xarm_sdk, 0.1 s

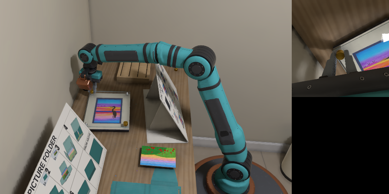R 783 388 54, 0 0 -100, -82 -57 0, 21. Base. Camera -342 1015 1001, 58 -53 -61, -65 -76 4
arm.set_servo_cartesian([782.5, 388.1, 53.8, 180.0, 0.3, -55.0])
arm.set_gripper_position(160)
base.move(0.0, 0.0, 0.0)

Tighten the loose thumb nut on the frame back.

arm.set_servo_cartesian([783.2, 387.7, 54.1, 179.9, 0.3, -55.4])
arm.set_gripper_position(276)
base.move(0.1, -0.2, 0.0)
